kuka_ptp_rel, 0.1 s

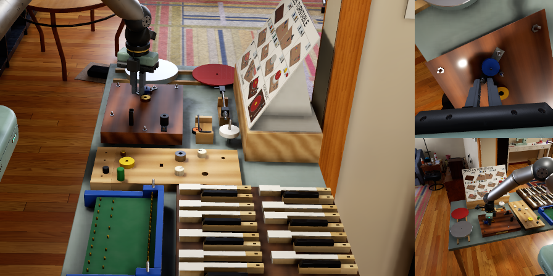R joints -46 45 -1 91 1 45 -26, 437 412 825, 0 0 -100, 95 -32 0, 12. Torso joints 485. Base. Camera 542 -1275 1673, 5 86 -51, 100 -4 5

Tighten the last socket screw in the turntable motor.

PTP_REL {A1 0.33, A2 -0.05, A3 0.59, A4 0.09, A5 -0.63, A6 -0.03, A7 -2.20}
